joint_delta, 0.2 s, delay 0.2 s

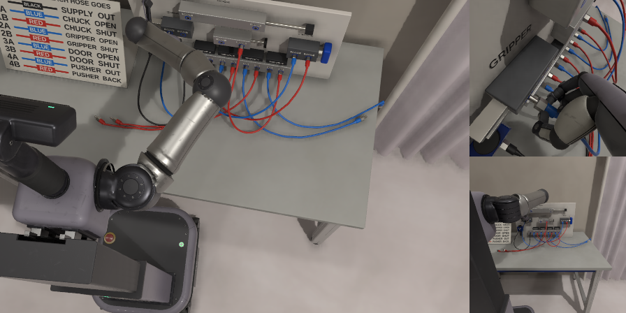R joints 101 38 69 95 73 81 -13, 570 -134 974, 42 31 -85, -9 -92 -38, 2, tips 14 28 90, 15 47 92, 5 38 53, -9 36 47. Torso joints 823. Base. Camera -178 -425 2281, 30 4 -95, 9 -100 -2

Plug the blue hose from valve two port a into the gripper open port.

R502507498511497500505498t504514493i504485490m500499501r500499501 B500500500
